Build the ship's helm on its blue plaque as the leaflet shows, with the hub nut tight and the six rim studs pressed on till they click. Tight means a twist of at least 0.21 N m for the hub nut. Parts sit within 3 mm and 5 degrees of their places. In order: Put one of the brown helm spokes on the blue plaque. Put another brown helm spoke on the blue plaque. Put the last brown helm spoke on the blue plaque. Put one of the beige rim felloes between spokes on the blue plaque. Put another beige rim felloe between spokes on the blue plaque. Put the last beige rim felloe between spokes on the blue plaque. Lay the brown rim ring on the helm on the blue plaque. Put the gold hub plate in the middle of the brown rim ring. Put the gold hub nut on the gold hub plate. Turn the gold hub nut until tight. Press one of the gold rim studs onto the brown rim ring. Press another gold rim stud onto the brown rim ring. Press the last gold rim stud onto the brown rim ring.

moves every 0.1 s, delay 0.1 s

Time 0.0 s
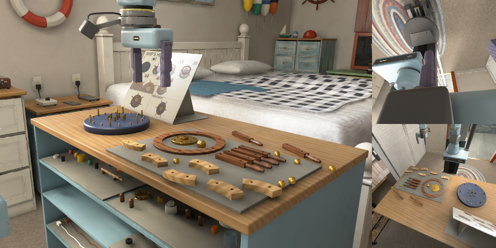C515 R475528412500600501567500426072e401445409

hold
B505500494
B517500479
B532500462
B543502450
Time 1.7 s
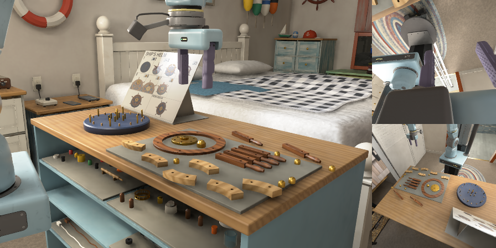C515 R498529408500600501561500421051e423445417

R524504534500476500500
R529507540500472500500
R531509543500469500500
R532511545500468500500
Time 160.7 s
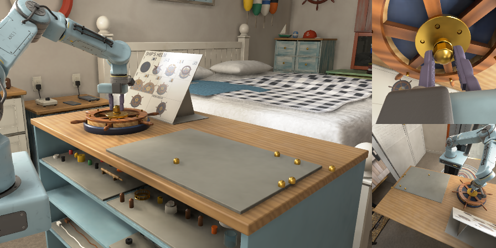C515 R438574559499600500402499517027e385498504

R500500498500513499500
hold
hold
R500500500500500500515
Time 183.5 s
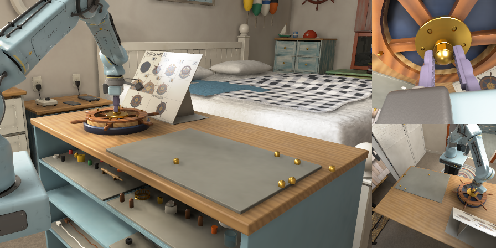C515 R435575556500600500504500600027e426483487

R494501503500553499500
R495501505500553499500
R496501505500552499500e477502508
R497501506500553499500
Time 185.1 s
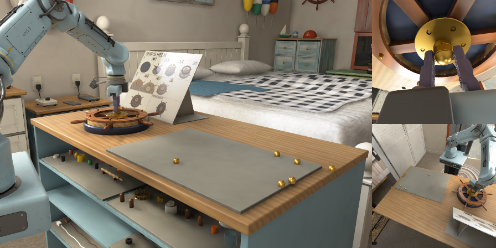C515 R435575563499600500492500400027e397490500

R505501497500553499500
R504501496500553499500
R503501495500554499500
R502501494500552500500
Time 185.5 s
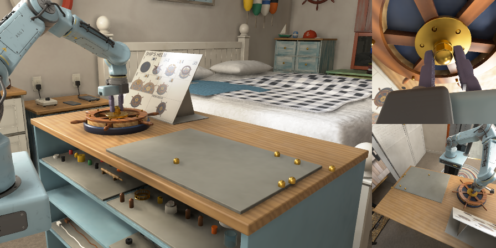C515 R437575562500600500423500436027e391494502

R500501494501546500500
R499501495501538500500
R498501496500528500500
R499501498500518500500
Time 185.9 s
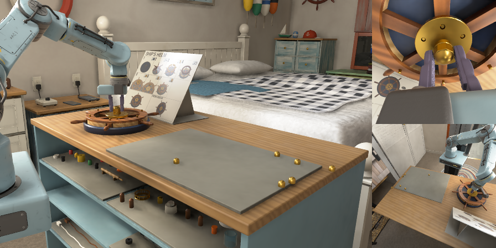C515 R438575560500600500400500499027e386497504

hold
R499500499
hold
hold
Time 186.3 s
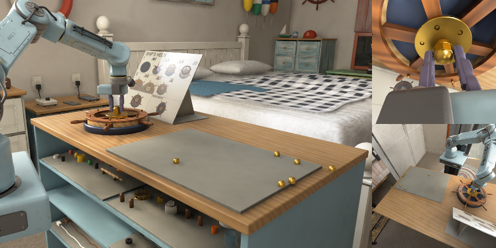C515 R438575559500600500401500514027e384498504

R499500499500501500514
R499500499499501500506
hold
R499501500
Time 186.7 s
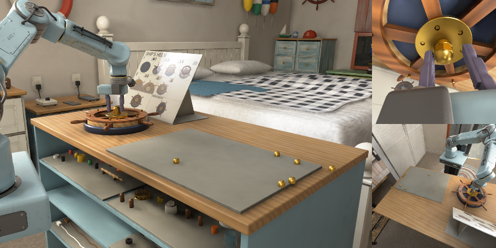C515 R438575559500600500401500515041e384498504

hold
hold
hold
hold
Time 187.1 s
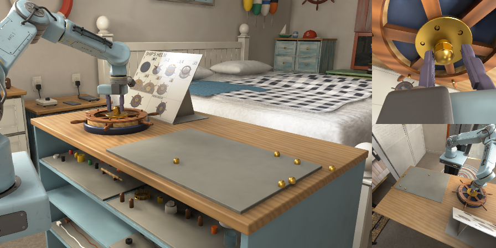C515 R438575559500600500401500516034e384499504

hold
R500500500
R501496500
R501488501
R502482498501499500500
R503481495500497500500
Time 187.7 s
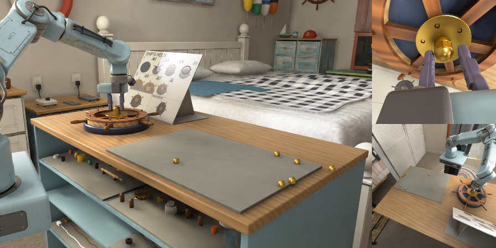C515 R438573559500600500401500515033e385498504

R507484487500492500500
R514487476500486500500
R521489463500480501500
R527491453499474501500e515469480
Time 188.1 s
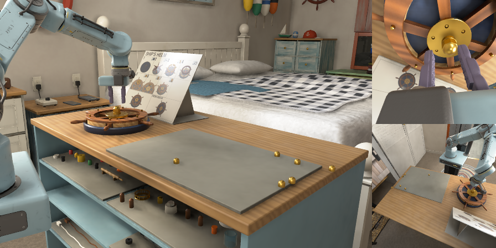C515 R442566553500600500400500503033e386490500

R529494448499470500500
R531497445500469500500
R533499442500468501500
R532501443499468501500
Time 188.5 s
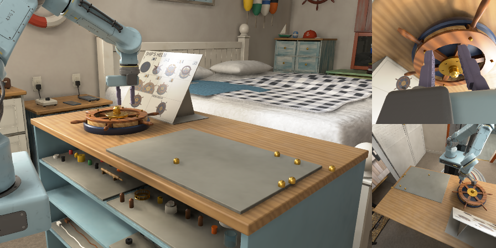C515 R454563531500600501408500461033e395476489

R531502443499468500500
R532503443499468500500
R533505443499468500500
R531508445500468501500
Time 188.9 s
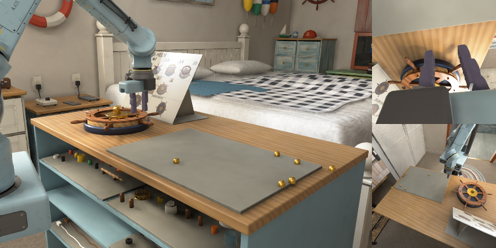C515 R467564506500600500437500422033e409465476

R530510444500468501500
R531511445500469500500
R529513448500471500500
R526516453500474500500e532503480
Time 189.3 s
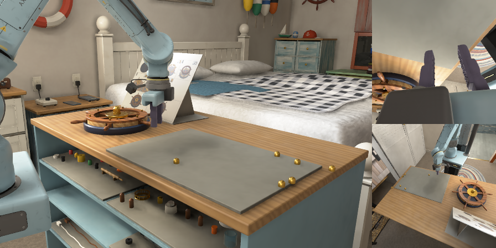C515 R481568481500600500481500402033e425461463

R521518462499478500500e528506485
R516519471499483500500e526508488
R510517481500490500500
R505515490500495500500
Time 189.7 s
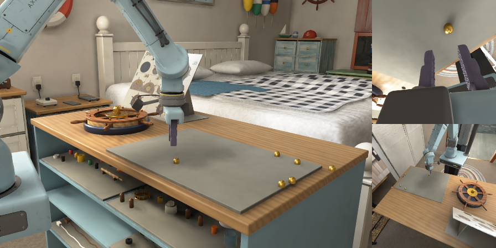C515 R490576464500600500514500401033e438463455

R502510496500498500500
hold
hold
hold
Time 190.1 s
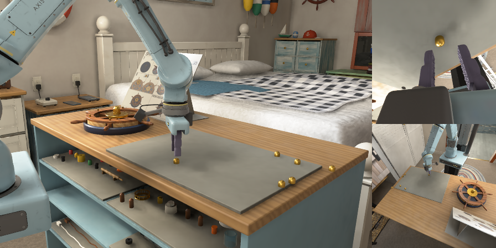C515 R491580461500600500519500402033e443465454

hold
R501505500500498500500
R502510500500497500500
R502513500
R500512500
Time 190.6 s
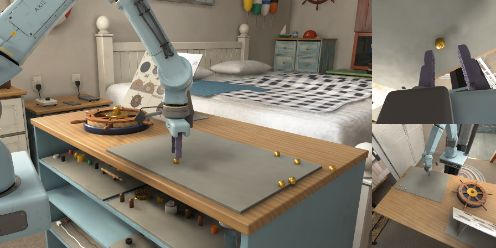C515 R492582461500600500521500402033e444467454

R500509500
R500506500
R500503500
hold
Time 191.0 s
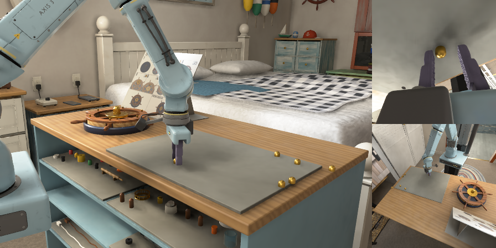C515 R492587461500600500521500402033e447469455

hold
R500500500500500499467
hold
hold
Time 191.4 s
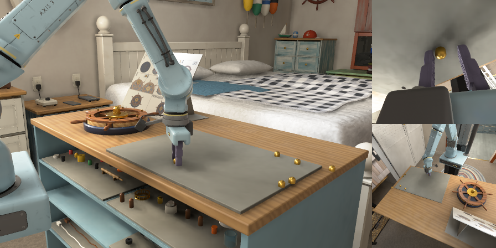C515 R492587461501600500521500402030e447469455

hold
hold
hold
R500499501
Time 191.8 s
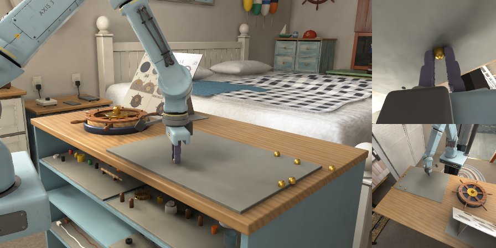C515 R492587461501600500521500402015e447469455

R500492501
R498484502
R492479508
R485478517
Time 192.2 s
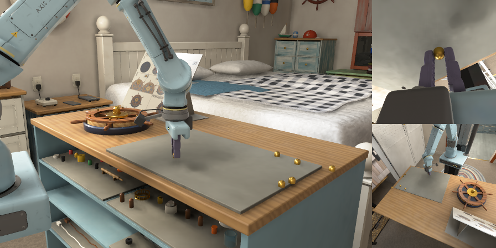C515 R491582462501600500521500402015e444467455

R475478528
R467479536
R461482542
R459485545
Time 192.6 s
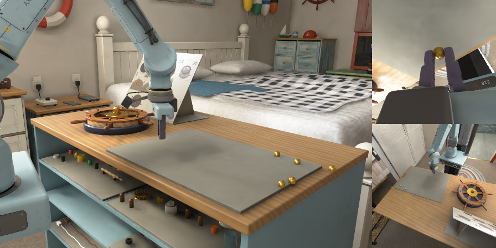C515 R480573475501600500521500402015e432461458

R457488547
R457490547
R457493547
R457494547
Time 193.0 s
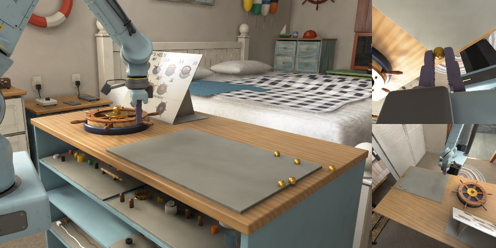C515 R461568496500600500521500402015e417458464

R457496546
R456497547e470508519
R456499548500501500500
R458500547
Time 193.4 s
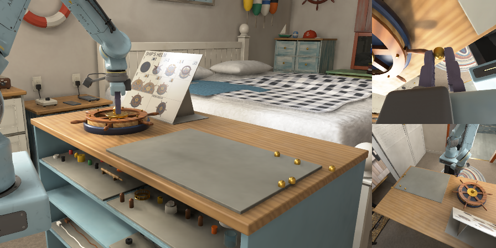C515 R442566517500600500521500402015e403460472

R458501546
R458502545
R461505541
R466507537
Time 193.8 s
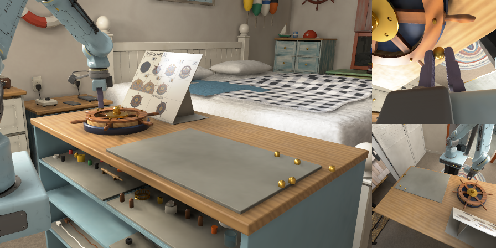C515 R424567537500600499520499402015e392466480

R473509530
R479511523
R487510514
R493509507
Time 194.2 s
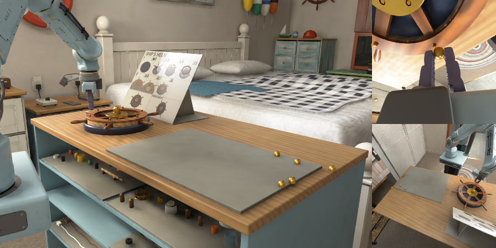C515 R413571549500600499520499402015e386474488

R497505503
hold
hold
R501500499
hold
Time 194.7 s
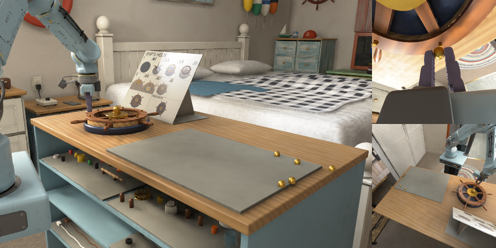C515 R412573551500600500520500402015e385476490

R501502499
R501504498
R500505498
R500505499
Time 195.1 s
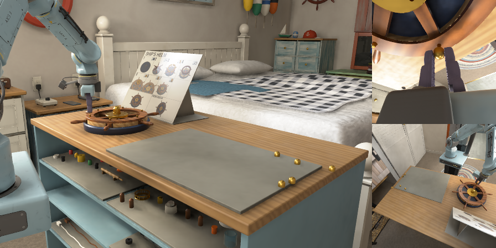C515 R412573550500600500520500402015e386476490

R500505500
R500504500
R500504500
R500507500
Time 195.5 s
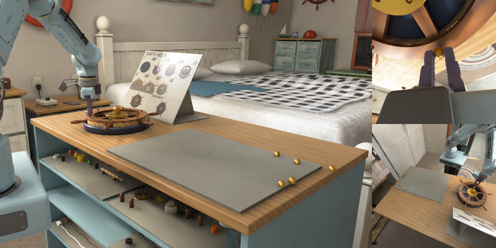C515 R412575550500600500520500402015e386476490

R500508500
R500509500
R500509500
R500504500
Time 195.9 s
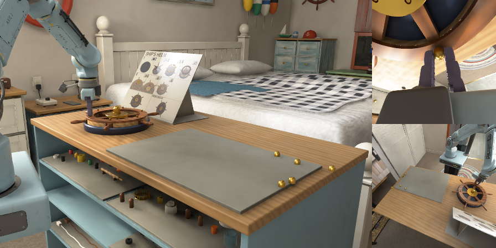C515 R412577550500600500520500402015e386477491

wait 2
R501502500
R501500500
R500499500
R500498500
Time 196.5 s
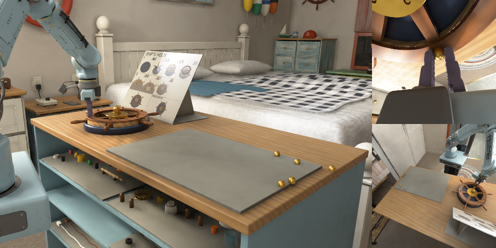C515 R412577550500600500520500402015e386477491

hold
hold
R501498500500500500514
R501498500500500500509
hold
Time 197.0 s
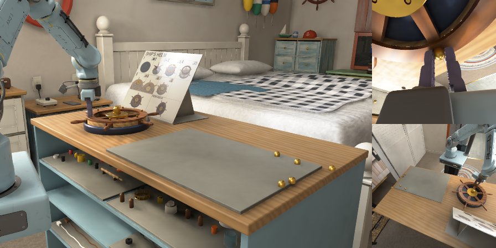C515 R412577550500600500520500402019e386477491

R500500499
hold
R500500500
R500496501
R500489501
R503484497
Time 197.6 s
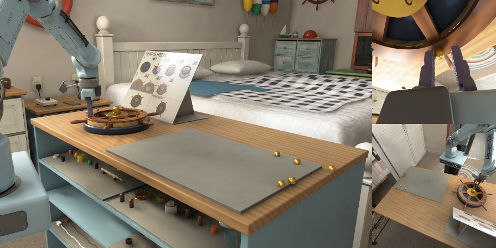C515 R413576550500600500520500402024e386477491

R509484491
R519486484
R529488476
R537491468
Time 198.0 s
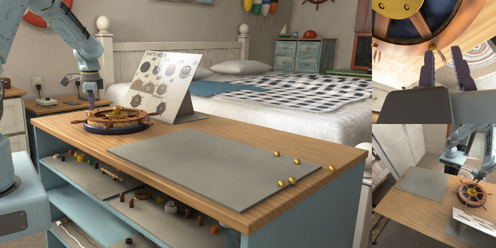C515 R417569546500600500520500402024e388472487

R544493462e521484483
R547496459
R548499459
R549500458
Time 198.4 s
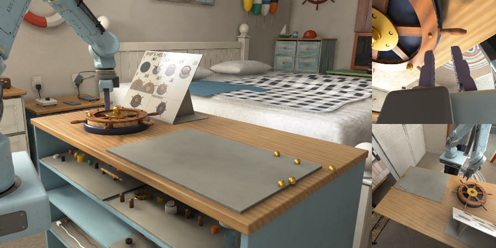C515 R435566530500600500520500402024e397465479

R548500458500499500500
R549500458
R549499458
R548500458
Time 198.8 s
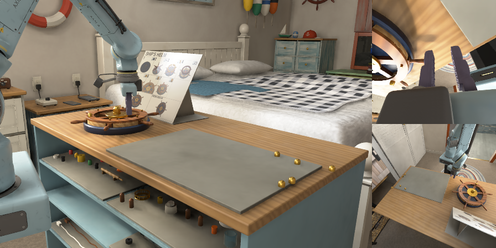C515 R456566512500600501521500402024e411462472

R548500458
R548500458499500500500
R548500458e529504488
R549500458e529506487
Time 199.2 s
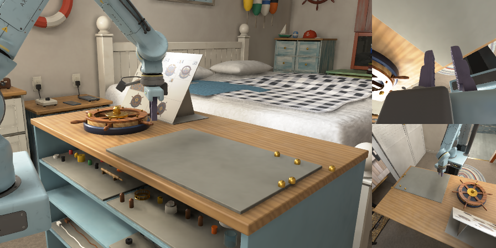C515 R474566495500600500521500402024e424461464

R548500459500500500500e531507485
R548500458e532508484
R549500458
R548501459
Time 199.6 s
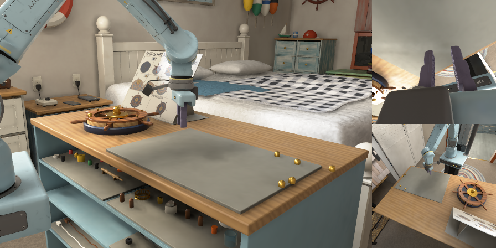C515 R498566474500600500522500402024e438464458

R548501458
R548503458500499500500
R547505459
R547507459
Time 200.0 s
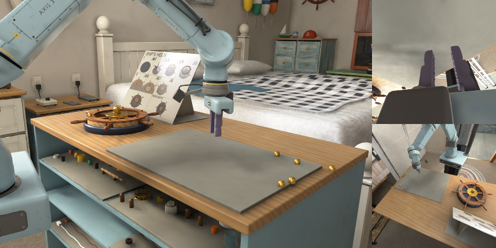C515 R519567455500600500522500403024e453471449

R548509458
R545512461
R541514465
R533515472
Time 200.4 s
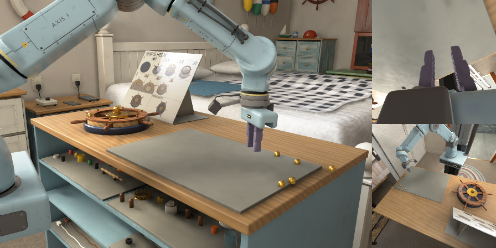C515 R539571437500600500522500403024e468482439

R526516478
R517516486
R508513493
R503509497
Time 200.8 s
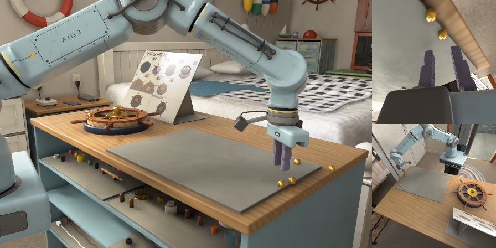C515 R551577427500600500523500403024e477494432

R501503499
hold
R500500500
hold
R500503501500499500500
